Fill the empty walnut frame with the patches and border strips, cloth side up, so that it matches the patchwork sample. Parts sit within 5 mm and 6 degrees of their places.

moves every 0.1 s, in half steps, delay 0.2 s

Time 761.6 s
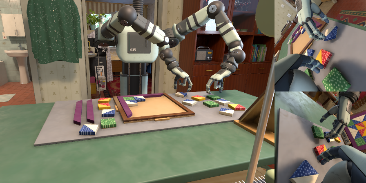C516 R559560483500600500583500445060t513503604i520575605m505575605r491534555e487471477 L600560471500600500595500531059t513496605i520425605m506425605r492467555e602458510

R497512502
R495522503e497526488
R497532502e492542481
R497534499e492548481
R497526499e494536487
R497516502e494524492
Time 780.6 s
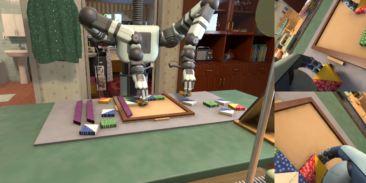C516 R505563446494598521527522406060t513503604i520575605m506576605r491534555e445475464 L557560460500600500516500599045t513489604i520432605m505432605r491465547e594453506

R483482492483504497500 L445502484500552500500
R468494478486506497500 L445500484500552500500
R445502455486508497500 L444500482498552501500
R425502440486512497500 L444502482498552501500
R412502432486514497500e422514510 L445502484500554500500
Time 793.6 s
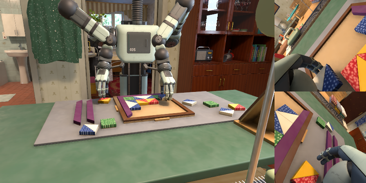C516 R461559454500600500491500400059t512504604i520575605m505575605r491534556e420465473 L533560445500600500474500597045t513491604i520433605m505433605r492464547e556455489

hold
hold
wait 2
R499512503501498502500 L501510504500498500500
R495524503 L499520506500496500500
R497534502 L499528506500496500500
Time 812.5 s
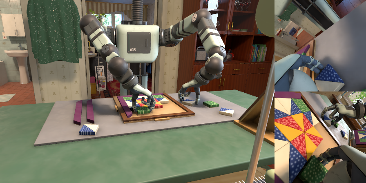C516 R506565419500600500597500526045t512510605i520568605m505568605r492536547e447484462 L562567450500600500573500432059t513497604i519425605m505425605r492466555e577474484

hold
Rt502518497m501492499
Rt502514498i499493499m500494499 Lt500497500i500502500m500502500
Rt501505500i500498500m500498500 Lt500493500i500506500m500505500
Rt500499500i500501500m499500500 Lt500490500i500509500m500509500
Rm500501500 Lt500494500i500505500m500505500
Rt500499500i500501500 Lt500499500i500501500m500505500
Ri500501500m500501500 Lt500495500i500502500m500501500
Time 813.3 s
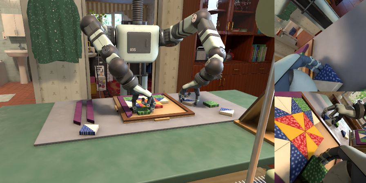C516 R506566419500600500597500526048t512509605i520569605m505569605r492536547e447484462 L563567450500600500573500432047t513491604i519431605m505431605r492466555e577474484

Rt500497500i500503500m500503500 Lt500488499i500505500m500504499r500500498
Rt500493500i500506500m500507500r500499502 Lt501481498i500508500m500507499
Rt501493500i500505500m500507500r500498505 Li500509499m500508498r500500497
Rm500506500r500498507 Lt501482497i499510499m500509498
R501500502499500503500t501500500m500504500r500499505 L498498501r500500498
R504494502496500515500r500500504 L498482501r500500498
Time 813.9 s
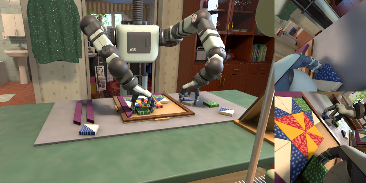C516 R506566419500600500597500526061t512502605i520575605m505576605r492534551e447484462 L562567450500600500573500432045t513489604i520432605m505431605r492466553e577474484

R508486502493500529500t500502500 L498464501r500500498
R504486499491500530500m500499500 L496466501500496500500
R494490499494500523500m500497500 L489478498500492500500r500500498
R477496499496502512500 L478488489500486500500
R464500498 L469494483500482500500
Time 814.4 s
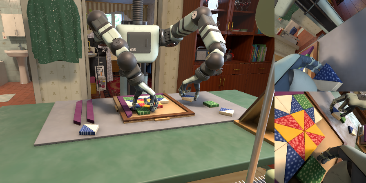C516 R506563419480598495595520525060t513503605i520575605m505577605r492534555e456478464 L562561450500600500575500434045t513489604i520432605m505431605r492466550e578469486

R464502500m500499500 L467498479500478500500r500499498
R473500504 L467498479500478500500
R486500505e489504498 L468500481500478500500
Re496508498 L468500481500478500500
R505500504 L468500481498478501500r500499499
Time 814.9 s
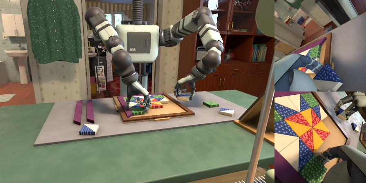C516 R499563418479598495595522524060t513503605i520576605m505576605r492534555e452475464 L553560444500600500586500449045t513489604i520432605m505431605r492465547e578470486

R512494504 L468500481498480501500
R511482505501500494500 L468500481500480500500
R502474503503500486500 L468502481500478500500
R489482495503508483500 L466502482500478500500
R478494486502522484500 L466500482499478498500
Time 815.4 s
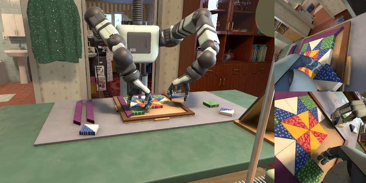C516 R501560419483598496595517524060t513503605i520575605m505575605r492534555e450475464 L545560438500600500594500467045t513489604i520432605m505431605r492464547e577472485

R468502474500540486500 L468500481499478498500
R455502463499554484500 L467500479498480501500
R449502457500562486500 L468502481498480501500
R450500454501564487500 L468500481500478500500
R454500457500562493500e454514507 L468500481500478500500
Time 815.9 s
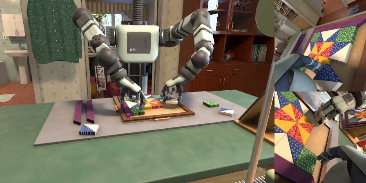C516 R492559411496600500599504487060t513503605i520575605m505575605r492534555e435477465 L536560433500600500599500486045t513489604i520432605m505431605r492464547e575473484

R452502458499562496500 L468500481500478500500
R452502458499562498500 L469502483500478500500
R454502457500562500500 L468502481498480501500
R455500458500562500500 L469502480498480501500t502482498r500499500
R455502458500562500500 L468500481500478500500
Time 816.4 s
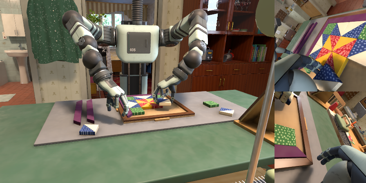C516 R480559398500600500576500435060t513503605i520575605m505575605r492534555e426479466 L528560427500600500600500506045t513489604i520432605m505431605r492464547e572474483

R455500458498562501500 L468500481500478500500e488510493
R455500458499562503500 L470502481500480500500
R455502458501562502500 L478502486500484500500
R459502460500560500500 L486502493500490500500
R468502471500548500500 L492500498498494501500
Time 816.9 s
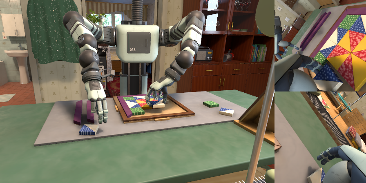C516 R468559386500600500528500404060t513503605i520575605m505575605r492534555e429480465 L520560421500600500597500524045t513489605i520432605m505431605r492464547e568475481

R478500481498532501500
R488500493
R497500499500504500500
hold
hold
